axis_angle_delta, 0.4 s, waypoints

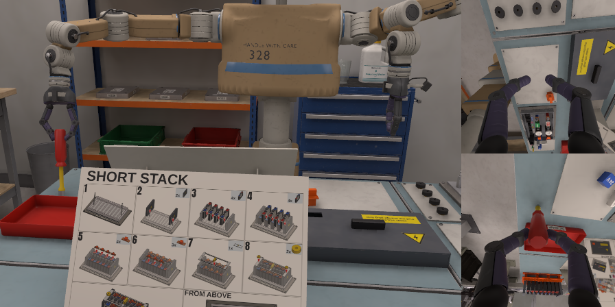R 407 -640 177, 27 4 -96, -14 99 0, 23, tips 0 -20 145, 0 19 146. L 347 330 226, 0 0 -100, 100 0 0, 24, tips 0 20 146, 0 -20 146. Base. Camera 1551 25 537, -94 -12 -32, -13 99 1

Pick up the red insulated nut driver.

right position: 0.0 -0.1 3.8; rotation: -0.85 -0.51 -0.14 0.1; gripper: 0.8; thumb: 0.0 3.0 -1.6; index: 0.0 -4.3 -2.6
left position: 0.0 0.0 0.0; rotation: -1.00 0.00 0.09 0.1; gripper: 2.4; thumb: 0.0 0.0 0.0; index: 0.0 0.0 0.0
base: 0.0 0.0 0.0
